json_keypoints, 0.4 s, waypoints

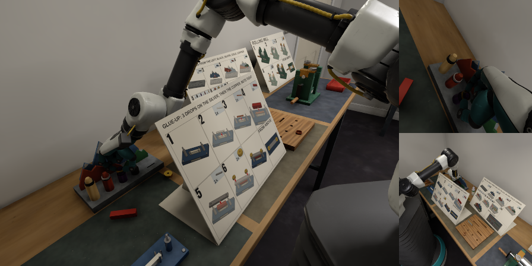R 551 -371 933, 1 -1 -100, 98 -19 1, 9, tips 17 30 106, 18 63 108, 7 45 65, -10 43 58, -22 41 52. Base. Camera 345 126 1345, -5 -85 -52, -100 8 -4
{"arm": {"points": [550.1, -370.6, 1052.6, 536.6, -368.6, 932.5, 564.9, -374.1, 932.7], "thumb": [17.2, 30.1, 106.5], "index": [17.7, 62.9, 107.8], "middle": [6.5, 45.0, 64.8], "ring": [-10.3, 42.5, 57.6], "little": [-21.6, 40.8, 52.2]}, "base": [0.0, 0.0, 0.000]}

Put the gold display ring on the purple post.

{"arm": {"points": [549.4, -369.6, 1045.2, 540.9, -369.4, 925.1, 560.5, -373.4, 925.3], "thumb": [17.1, 32.2, 105.4], "index": [18.3, 58.0, 105.8], "middle": [6.6, 44.6, 65.0], "ring": [-10.6, 42.0, 57.2], "little": [-21.1, 40.4, 52.7]}, "base": [0.0, 0.1, 0.001]}
